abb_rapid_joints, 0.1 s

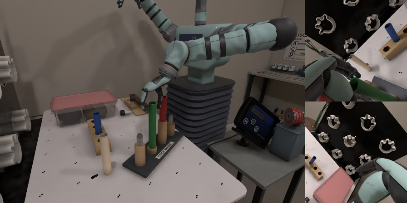R joints 142 58 -86 98 -109 106 -143, 428 -67 557, 0 0 -100, 100 0 0, 81, tips 13 -10 103, 18 89 104, 3 89 105. L joints 70 80 -71 110 74 -64 77, 534 305 198, 1 0 -100, -100 0 -1, 39, tips 12 -12 105, 18 -64 106, 3 -64 106. Torso joints 273. Base. Camera 814 762 429, -49 -79 -36, -85 52 1
T_ROB_R: MoveAbsJ [141.7,58.3,-86.0,98.4,-109.4,105.9,-143.4], vmax, fine, tool0;
T_ROB_R: g_MoveTo 80.6;
T_ROB_R: Set_thumb [12.6,-10.3,103.3];
T_ROB_R: Set_index [17.8,89.0,104.3];
T_ROB_R: Set_middle [3.4,89.5,105.3];
T_ROB_L: MoveAbsJ [70.0,80.0,-71.4,109.8,74.4,-63.5,76.7], vmax, fine, tool0;
T_ROB_L: g_MoveTo 39.0;
T_ROB_L: Set_thumb [12.2,-12.0,104.9];
T_ROB_L: Set_index [18.2,-63.6,105.8];
T_ROB_L: Set_middle [2.9,-63.5,106.1];
Set_torso [273.0];
Set_base [0.0,0.0,0.0];

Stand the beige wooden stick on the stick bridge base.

T_ROB_R: MoveAbsJ [141.8,58.3,-86.0,98.4,-109.4,105.9,-143.4], vmax, fine, tool0;
T_ROB_L: MoveAbsJ [72.5,81.3,-70.5,110.3,78.7,-65.8,75.5], vmax, fine, tool0;
T_ROB_L: g_MoveTo 54.1;
T_ROB_L: Set_thumb [13.0,-5.5,104.8];
T_ROB_L: Set_index [18.2,-73.0,105.7];
T_ROB_L: Set_middle [3.0,-72.7,105.9];
